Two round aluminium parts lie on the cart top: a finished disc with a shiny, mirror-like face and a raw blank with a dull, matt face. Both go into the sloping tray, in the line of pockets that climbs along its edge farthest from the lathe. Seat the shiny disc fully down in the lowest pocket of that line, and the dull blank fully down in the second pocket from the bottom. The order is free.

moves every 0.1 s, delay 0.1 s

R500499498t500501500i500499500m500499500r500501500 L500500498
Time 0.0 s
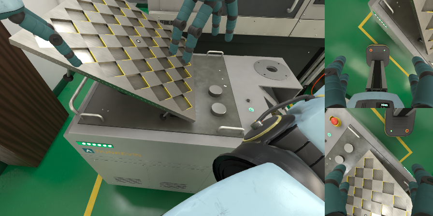C550 R521539330500600500423500437112t519434631i519566631m481566631r481434631e587506299 L447537303500600500577500564112t519566631i519434631m481434631r481566631e415511239

R502503500t500512500i500488500m500488500r500512500
R505509502500502500500
R511519507500504500500t500511499i500489499m500489499r500511499
R517530512500507500500t500511499i500490499m500490499r500510499
R522541516500510500500t500503501i500496501m500496501r500504501
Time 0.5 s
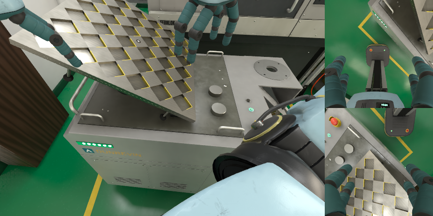C550 R522542331500600500422500438092t519446631i519554631m481554631r481446631e589508300 L447538303500600500577500564112t519566631i519434631m481434631r481566631e415511239

R526549520501514500500t500514500i500478500m500478500r500522500
R529553522501517499500t500505500i500493500m500493500r500507500
R530555522501519499500t500516499i500477498m500477498r500523498
R530555522500520499500t500496500i500506499m500506499r500494499
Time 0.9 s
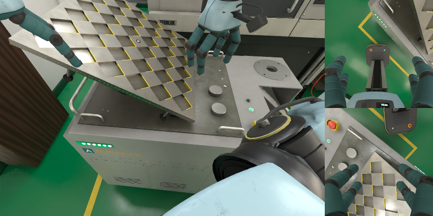C550 R530557338499600500414499449065t519458631i519539632m481539632r481461632e596518301 L447538303500600500577500564112t519566631i519434631m481434631r481566631e415511239

R531556522501521499500
R532556523501522499500
R532556523501523499500
R532556523501523499500
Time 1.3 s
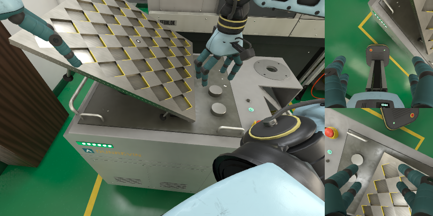C550 R540575346499600499404499471072t519455631i519543631m481543631r481457631e599521297 L447538303500600500577500564112t519566631i519434631m481434631r481566631e415511239

R532556523501523499500
R532556523501522499500
R531556523501521499500
R530555521501519499500
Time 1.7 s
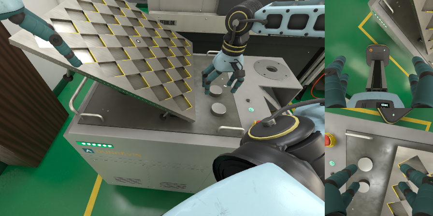C550 R550594354499600499400499496074t519455631i519545631m481545631r481455631e599521298 L447538303500600500577500564112t519566631i519434631m481434631r481566631e415511239

R527554520502516499500
R523550516502513499500
R518544512502510499500
R512535507
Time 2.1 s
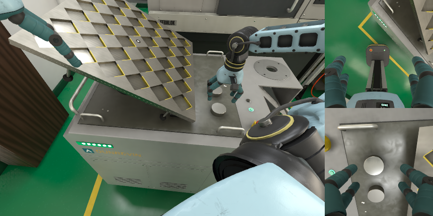C550 R559612361500600499401500515074t519455631i519545631m481545631r481455631e598525303 L447538303500600500577500564112t519566631i519434631m481434631r481566631e415511239

R507526504501503500500
R504516501
R502508500501501500500
L500499498
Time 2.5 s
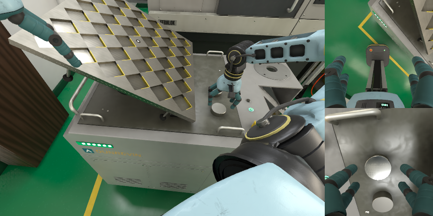C550 R562622363500600499402500520074t519455631i519545631m481545631r481455631e597529307 L447538303500600500577500564112t519566631i519434631m481434631r481566631e415511239

hold
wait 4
R499498498
hold
hold
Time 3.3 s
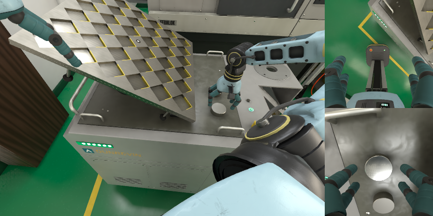C550 R562623364500600500402500521074t519455631i519545631m481545631r481455631e597529307 L447537303500600500577500564112t519566631i519434631m481434631r481566631e415511239

R500499498
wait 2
R500504498i500498500m500498500r500502500
R500511498t500504500i500493500m500493500r500507500
R501519498t500503500i500498500m500498500r500502500
R501523498t500504500i500493500m500493500r500507500
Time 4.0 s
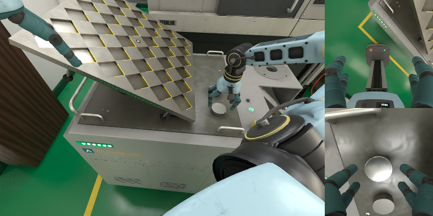C550 R562624363500600500402500521072t519455631i519543631m481543631r481457631e597530308 L447537303500600500577500564112t519566631i519434631m481434631r481566631e415511239

R501522498t500501500i500501500m500501500r500499500
R500517498
R499510498t500499500
hold
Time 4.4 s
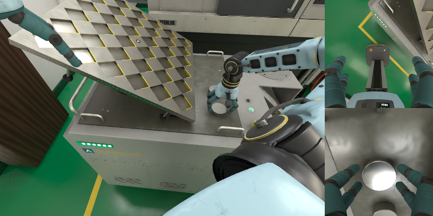C550 R562632363500600500402500521066t519458631i519541631m481541631r481459631e597533310 L447537303500600500577500564112t519566631i519434631m481434631r481566631e415511239

hold
Rt500505500i500494500m500494500r500506500
Rt500511500i500488500m500488500r500512500
Rt500511500
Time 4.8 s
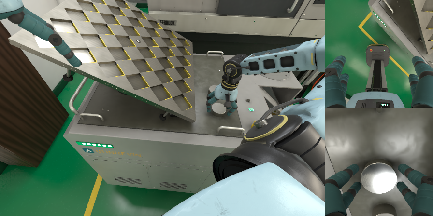C550 R562633363500600500402500521067t519459631i519541631m481541631r481459631e597533310 L447537303500600500577500564112t519566631i519434631m481434631r481566631e415511239

Rt500503500i500495500m500495500r500505500
Rt500505499i500490499m500490499r500510499
Rt500509498i500484497m500483497r500517497
Ri500484497
Rr500517496
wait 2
R500491499
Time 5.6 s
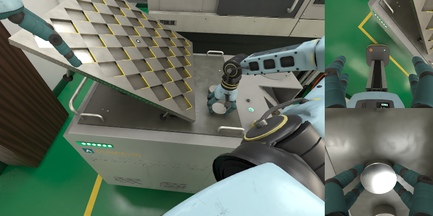C550 R562633363500600500402500521048t519468631i519532631m481533631r481467631e596533310 L447537303500600500577501564112t519566631i519434631m481434631r481566631e415511239

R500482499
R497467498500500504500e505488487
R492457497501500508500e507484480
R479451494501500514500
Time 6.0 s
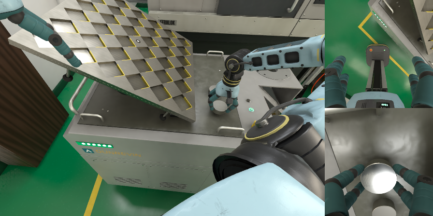C550 R562627363498600500402498521048t519468631i519532631m481533631r481467631e597531308 L447537303500600500577501564112t519566631i519434631m481434631r481566631e415511238

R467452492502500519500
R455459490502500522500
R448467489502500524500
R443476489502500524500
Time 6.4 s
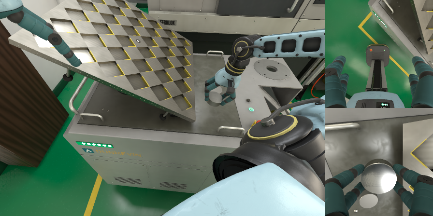C550 R551612361478598503405478521048t519468631i519532631m481533631r481467631e599526301 L447537303500600500577500564112t519566631i519434631m481434631r481566631e415511239

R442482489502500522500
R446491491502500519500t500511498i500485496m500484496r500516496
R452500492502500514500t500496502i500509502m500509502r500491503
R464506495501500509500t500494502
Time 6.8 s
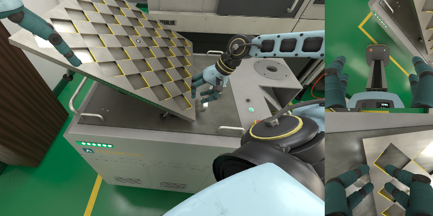C550 R532607358457590505412457520022t519478629i519516628m481517628r481484627e601528300 L447537303500600500577500564112t519566631i519434631m481434631r481566631e415511239

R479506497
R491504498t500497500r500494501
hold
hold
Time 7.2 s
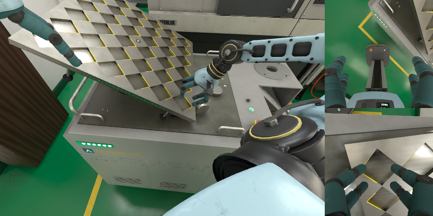C550 R525609358452588505415452520043t519470631i519529631m481529631r481471631e600531303 L447537303500600500577501564112t519566631i519434631m481434631r481566631e415511239

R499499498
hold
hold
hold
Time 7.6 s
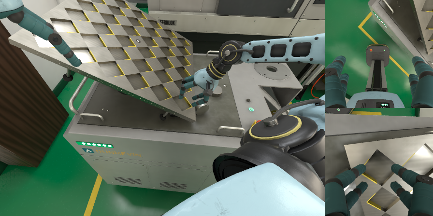C550 R525609358452587505415452520043t519470631i519529631m481530631r481470631e600531303 L447537303500600500577500564112t519566631i519434631m481434631r481566631e415511239

R506499500497503500500t500501500i500498500m500498500r500502500
R513499502494507500500t500505499i500492498m500492498r500508498
R520500505489511500500t500503499i500496499m500496499r500504499
R523500506487514501500t500507499i500490498m500490498r500510498
R522500506485515501500t500499501i500503501m500502501r500498501
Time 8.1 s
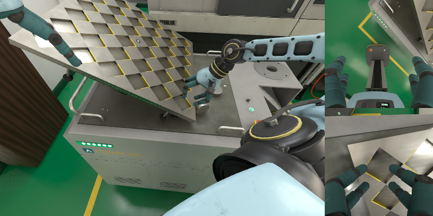C550 R528609358452588503416453528035t519473630i519525630m481525630r481475630e600530303 L447537303500600500577500564112t519566631i519434631m481434631r481566631e415511239

R521500506484516501500t500498501
R520500505483516500500
R519500505483517500500
R519500504484517500500
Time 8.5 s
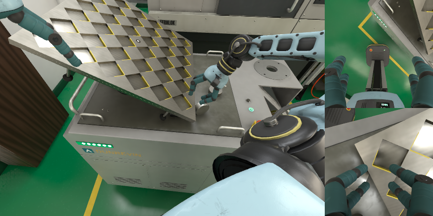C550 R535609361451587496424459550037t519473631i519526631m481526631r481474631e600531303 L447537303500600500577500564112t519566631i519434631m481434631r481566631e415511239

R519501504484517500500m500501500r500499500
R519501504484516500500
R518502505484516500500
R518502505484517501500
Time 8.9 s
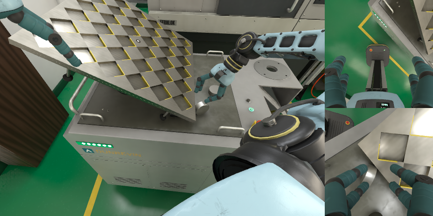C550 R542610362449585489435470570039t519473631i519527631m481527631r481473631e600532305 L447537303500600500577500564112t519566631i519434631m481434631r481566631e415511239

R519503505484517501500
R520505504484517500500
R520508504484516500500
R517514503485515500500
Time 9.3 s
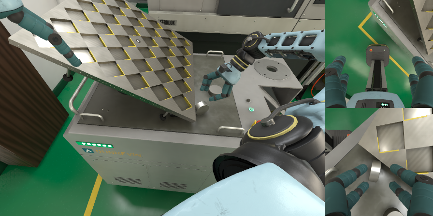C550 R548611364445582483450484585039t519473631i519527631m481527631r481473631e599533307 L447537303500600500577500564112t519566631i519434631m481434631r481566631e415511239

R513519502487514500500
R505520499491510500500
R499517497
hold
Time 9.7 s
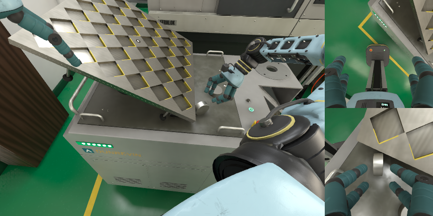C550 R552616365442579479465499594039t519473631i519527631m481527631r481473631e598537310 L447537303500600500577500564112t519566631i519434631m481434631r481566631e415511239

R497504497
hold
hold
hold
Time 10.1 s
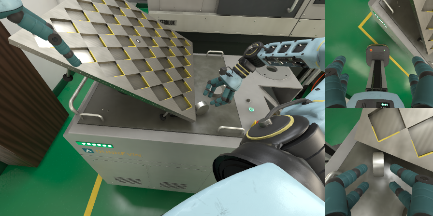C550 R552619365442579479466500594039t519473631i519527631m481527631r481473631e598538311 L447537303500600500577500564112t519566631i519434631m481434631r481566631e415511239

R496504497
R492510496
R487517493
R484521492
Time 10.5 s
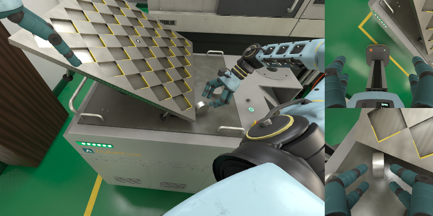C550 R550621364442579479466500594039t519473631i519527631m481527631r481473631e597538311 L447537303500600500577500564112t519566631i519434631m481434631r481566631e415511239

R485520493
R487516494
R492509496500500500500
R496504497
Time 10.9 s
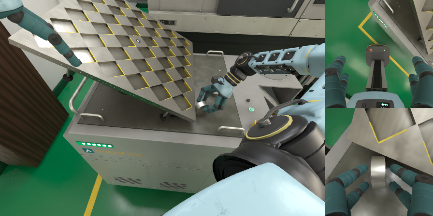C550 R545627363442579479466500594039t519473631i519527631m481527631r481473631e597541313 L447537303500600500577500564112t519566631i519434631m481434631r481566631e415511239

hold
Rt500506500i500494500m500494500r500506500
Rt500512500i500488500m500488500r500512500
Rt500511500i500488500m500488500
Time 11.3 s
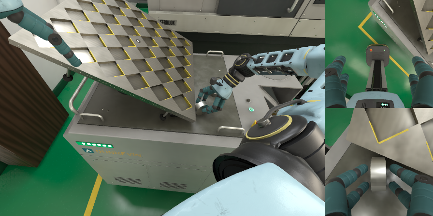C550 R545628362442579479466500594033t519476631i519525631m481525631r481475631e596542313 L447537303500600500577500564112t519566631i519434631m481434631r481566631e415511239

Rt500504499i500494499m500494499r500506499
Rt500505497i500491496m500491496r500509496
Rt500509496i500486494m500486494r500515494
hold
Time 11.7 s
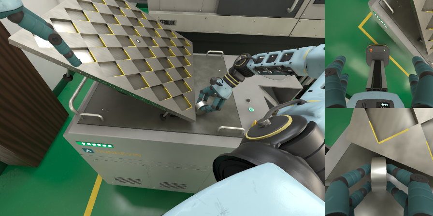C550 R545628362442579479466500594020t519482630i519518631m481518631r481482631e596542313 L447537303500600500577500564112t519566631i519434631m481434631r481566631e415511239

hold
R506495498501498499500
R512493497502496498500
R517491497505491496500
R518491497507487494500
